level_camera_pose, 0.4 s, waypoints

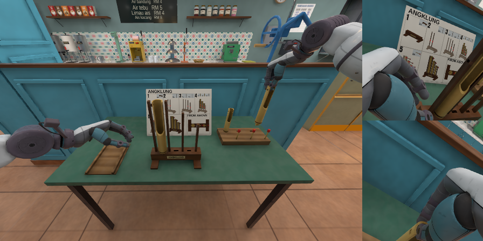R 455 195 617, 0 100 0, 0 0 100, 0, tips 21 48 153, 25 68 155, 9 56 78. L -226 341 373, 83 56 1, 1 0 -100, 20, tips 21 -38 153, 30 -78 154, 5 -78 155. Base. Head 0 33. Camera 518, 0 55 84, 100 0 0
R614549404500600500500500600000t500500500i500500500m500500500 L444585343583556501501500400020t500500500i500500500m500500500 B500500500 E500500

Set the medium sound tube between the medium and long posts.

R604543392499600501505499600000t502508498i501492498m500499501
